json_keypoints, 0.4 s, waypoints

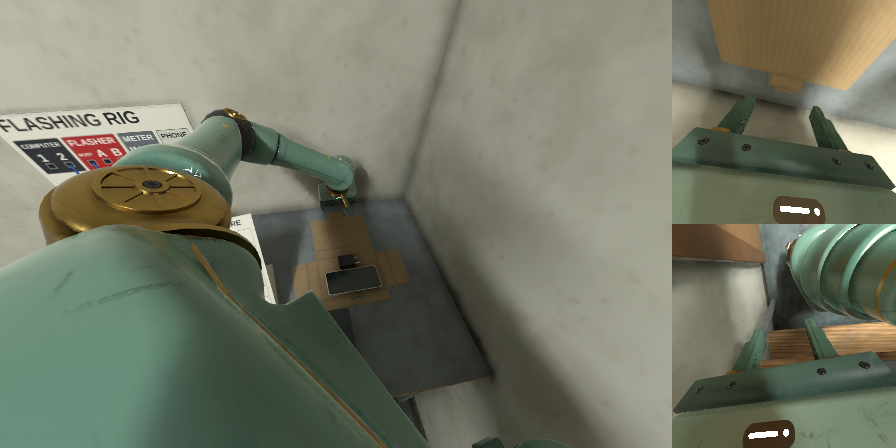R 251 -112 861, 0 1 -100, -94 34 0, 56. L 456 549 852, 17 33 -93, -89 45 0, 76. Base. Head 53 48. Camera 92 62 1439, 40 53 -75, 80 -60 0
{"right": {"points": [250.7, -112.9, 980.6, 286.7, -125.2, 860.6, 215.2, -99.3, 860.6]}, "left": {"points": [435.1, 508.7, 963.2, 412.8, 570.1, 851.7, 498.5, 527.0, 852.1]}, "base": [0.0, 0.0, 0.000], "head": [0.922, 0.846]}

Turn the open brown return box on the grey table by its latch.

{"right": {"points": [250.8, -112.7, 980.6, 286.8, -125.0, 860.6, 215.2, -99.0, 860.6]}, "left": {"points": [435.5, 508.8, 942.2, 413.3, 570.3, 830.7, 498.8, 526.9, 831.0]}, "base": [0.1, 0.0, 0.000]}
